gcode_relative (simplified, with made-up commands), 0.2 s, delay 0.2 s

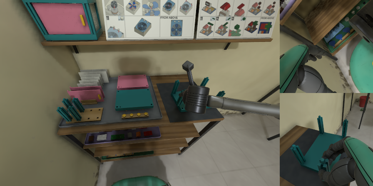R 456 -264 951, 64 10 -76, 15 -99 0, 15, tips 15 31 124, 23 61 125, 6 61 125, -10 43 56, -22 42 51. L 68 249 468, 4 6 -100, -99 10 -3, 96, tips 15 12 123, 21 -106 124, 4 -106 125, -13 -107 122, -28 -104 102. Base. Head -6 36. Camera 150 -9 1280, 71 -9 -70, -10 -99 2

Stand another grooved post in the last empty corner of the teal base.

T1 G91 G1 X1.7 Y-9.3 Z-10.0 A0.1 B0.0 C-0.4 S0.5
